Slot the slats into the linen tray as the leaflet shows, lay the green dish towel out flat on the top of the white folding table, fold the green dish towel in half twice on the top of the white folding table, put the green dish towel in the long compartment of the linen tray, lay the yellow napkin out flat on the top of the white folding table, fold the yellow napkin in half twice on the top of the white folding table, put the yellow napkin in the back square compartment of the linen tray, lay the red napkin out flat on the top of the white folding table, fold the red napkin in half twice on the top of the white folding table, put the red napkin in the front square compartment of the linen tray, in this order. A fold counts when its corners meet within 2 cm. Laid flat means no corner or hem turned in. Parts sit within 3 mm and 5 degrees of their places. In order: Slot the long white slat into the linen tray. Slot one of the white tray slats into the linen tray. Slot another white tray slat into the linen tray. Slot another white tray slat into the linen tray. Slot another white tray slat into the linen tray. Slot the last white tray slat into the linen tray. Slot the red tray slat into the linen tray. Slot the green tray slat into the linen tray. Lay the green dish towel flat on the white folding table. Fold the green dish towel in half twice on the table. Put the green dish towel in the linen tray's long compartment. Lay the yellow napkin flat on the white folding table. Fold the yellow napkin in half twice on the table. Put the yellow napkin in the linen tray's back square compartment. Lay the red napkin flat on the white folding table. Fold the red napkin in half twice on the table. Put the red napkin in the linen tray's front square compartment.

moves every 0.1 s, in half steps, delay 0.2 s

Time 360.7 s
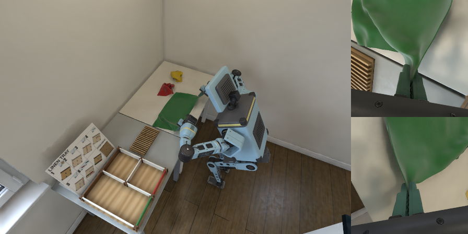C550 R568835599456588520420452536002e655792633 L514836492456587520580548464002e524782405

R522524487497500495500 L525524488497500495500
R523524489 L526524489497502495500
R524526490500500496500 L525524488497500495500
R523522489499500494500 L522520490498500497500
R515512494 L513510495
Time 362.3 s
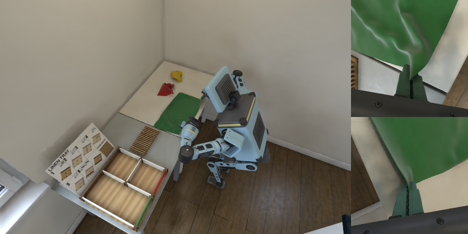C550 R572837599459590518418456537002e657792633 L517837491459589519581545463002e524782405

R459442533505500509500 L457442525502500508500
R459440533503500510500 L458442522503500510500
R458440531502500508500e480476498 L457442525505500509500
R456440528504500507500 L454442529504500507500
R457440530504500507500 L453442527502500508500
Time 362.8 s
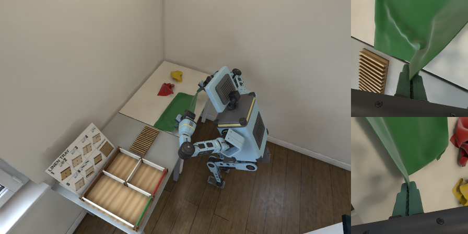C550 R560821608453586521422448535002e651787633 L505821497452585521578552465002e524775409

R458440531504500507500 L454444524503500510500
R457438530505500509500 L453440523505500509500
R455438526504500511500 L453440523505500509500
R453440527503500510500 L453442523504500511500
R452438528505500509500e467474491 L454444524504500511500e501478522
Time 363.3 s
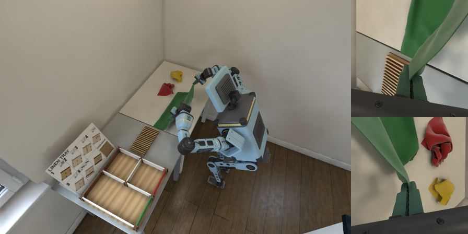C550 R548804616447581524425442533002e644782631 L492805504446581524574559467002e524770415

R453438527506502510500 L453444523505500509500
R455440526506502510500 L455442522505500509500
R454442524503500510500 L454442520506500510500
R454440524503500510500 L452440521504500511500
R455438526506500510500 L452442521503500510500
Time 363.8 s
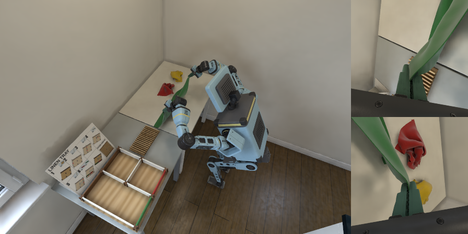C550 R535787623440576527431435531002e634776628 L479789510440575527568566469002e524765421

R455438526506500510500 L455446522505500509500
R457442525503500510500e467472480 L457452521505500509500
R459448524505500509500 L457458518503500510500e504484527
R464460521505500509500 L462466515503500510500
R469472518502500508500 L469472514504500507500
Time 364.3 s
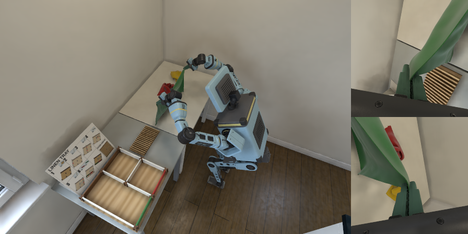C550 R522771630434570529436428528002e624769623 L466775516434569530563572472002e524761430

R471482517502502508500 L471484514504500507500
R471484517504500507500 L472486512504500507500
R472486516504500507500 L473486513502500508500
R470486513504500507500 L474486515502500508500
R471488514504500507500 L471488514503500505500
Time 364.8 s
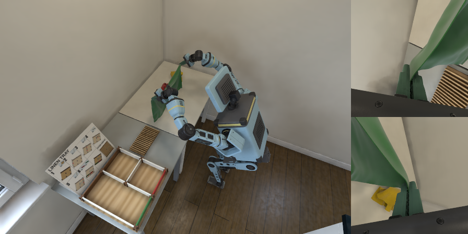C550 R513764635430564531441423526002e618767619 L457768519430563532558577474002e524760436

R470488513504500507500 L469488514503500505500
R470488513502500508500 L470488513504500507500
R474488511502500508500 L475490512504500507500
R486494508 L485494506
R495498503
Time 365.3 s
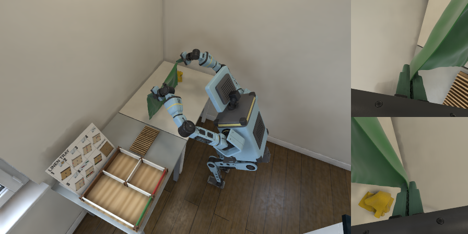C550 R505761638426559533446419524002e612767615 L449765523426558534553581476002e524760442

hold
hold
hold
hold
hold
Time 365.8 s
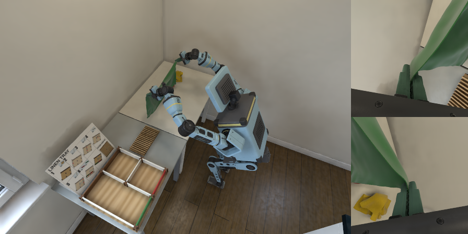C550 R504760639425558533447418524002e612767615 L448765524425557534552582477002e524760442

hold
hold
hold
hold
hold
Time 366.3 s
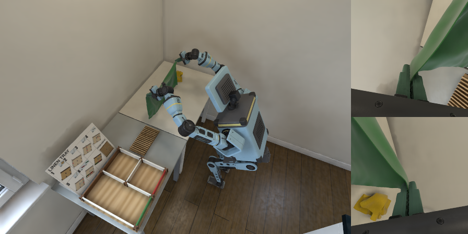C550 R504760639425558533447418524002e612767615 L448765524426557534552582477002e524760442

hold
hold
hold
hold
hold
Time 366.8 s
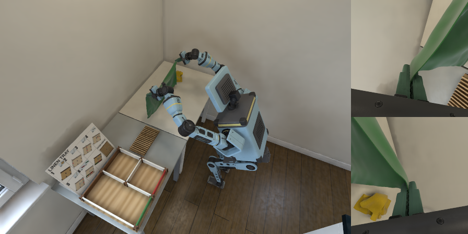C550 R504760639425558533447418524002e612767615 L448765524426557534552582477002e524760442

hold
hold
hold
hold
hold
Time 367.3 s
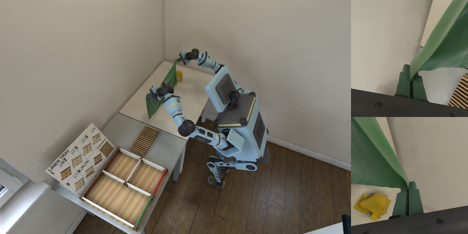C550 R504760639425558533447418524002e612767615 L448765524426557534552582477002e524760442

hold
hold
hold
hold
hold
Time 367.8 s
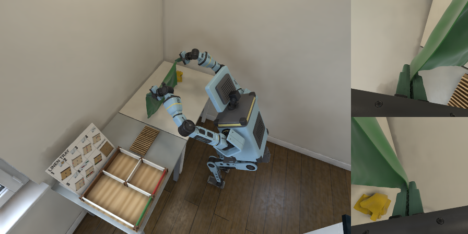C550 R504760639425558533447418524002e612767615 L448765524426557534552582477002e524760442

hold
hold
hold
hold
hold
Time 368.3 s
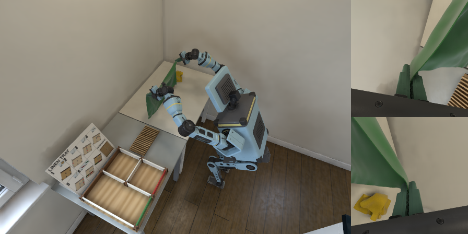C550 R504760639425558533447418524002e612767615 L448765524426557534552582477002e524760442

hold
hold
hold
R526524489500500496500 L522522490498500497500
R551548480498500492500 L545544478495500491500
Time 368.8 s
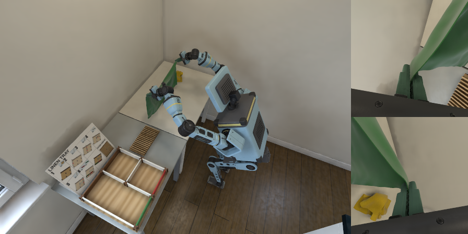C550 R504760639425558533447418524002e612767615 L448765524426557534552582477002e524760442

R563560477494500490500 L559556470494500490500
R565564473493500488500e557522534 L563558470495500487500
R564568472493500488500 L562562471495498487500e501510453
R562564471493500488500 L562562471495500487500
R564564472495500487500 L562558471495500487500
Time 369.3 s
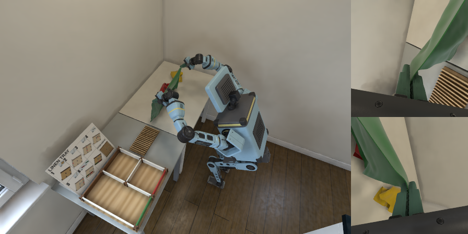C550 R520776633431565531440424527002e627774625 L464779517431565531560576473002e523764429

R564564472495500487500 L563560473495500487500
R563566473493500488500 L563560473493500488500
R559564475493500488500 L562558471493500488500
R558562476493500488500 L557558471496500489500
R558558476494500490500e544514509 L554556473496500489500e503512473
